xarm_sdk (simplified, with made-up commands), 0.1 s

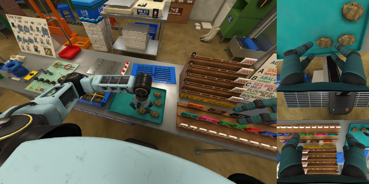R 284 -314 312, 0 0 -100, 0 100 0, 112, tips 19 -66 131, 19 66 131, -19 66 131, -19 -66 131. L 335 55 71, 0 0 -100, -14 -99 0, 48, tips 19 32 131, 19 -33 131, -19 -32 131, -19 32 131. Base. Camera 125 16 572, 52 14 -84, 25 -97 0
right.set_servo_cartesian([283.5, -313.7, 311.7, -179.9, -0.1, 180.0])
right.set_gripper_position(850)
right.move_thumb(18.6, -65.9, 131.1)
right.move_index(18.6, 65.7, 131.2)
right.move_middle(-18.6, 65.7, 131.2)
right.move_ring(-18.6, -65.7, 131.2)
left.set_servo_cartesian([335.3, 54.5, 70.8, -179.7, 0.0, -8.2])
left.set_gripper_position(365)
left.move_thumb(18.7, 31.7, 131.4)
left.move_index(18.6, -32.6, 131.4)
left.move_middle(-18.6, -32.0, 131.1)
left.move_ring(-18.6, 32.0, 131.4)
base.move(0.0, 0.0, 0.0)

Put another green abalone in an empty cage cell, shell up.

right.set_servo_cartesian([283.4, -313.3, 312.1, -180.0, -0.2, 180.0])
right.move_thumb(18.6, -65.8, 131.2)
left.set_servo_cartesian([334.8, 49.7, 60.6, -180.3, -0.1, -8.3])
left.set_gripper_position(362)
left.move_thumb(18.7, 31.4, 131.3)
left.move_index(18.6, -32.3, 131.4)
left.move_middle(-18.6, -31.7, 131.1)
left.move_ring(-18.6, 31.9, 131.4)
base.move(0.2, -0.1, 0.0)
